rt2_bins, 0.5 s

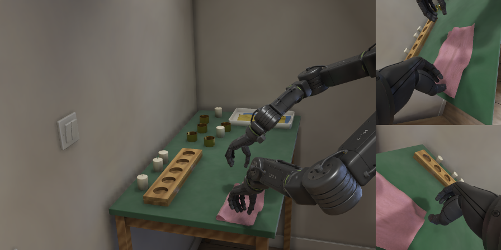R 551 -81 96, 0 0 -100, 100 -1 0, 37, tips 13 15 104, 17 64 106, 3 64 105, -10 65 102, -23 66 92. L 485 122 43, -1 1 -100, -78 62 1, 12, tips 14 -27 104, 17 -52 105, 3 -52 105, -10 -53 102, -24 -62 92. Base. Camera 273 1240 749, 31 -89 -35, -95 -31 -5

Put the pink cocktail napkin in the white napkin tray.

0 129 128 128 128 128 128 137 128 128 128 128 128 128 128 128 128 128 128 128 128 128 128 132 127 133 128 128 138 183 127 135 128 128 123 128 128 123 128 128 123 128 128 128 128 128 128 128
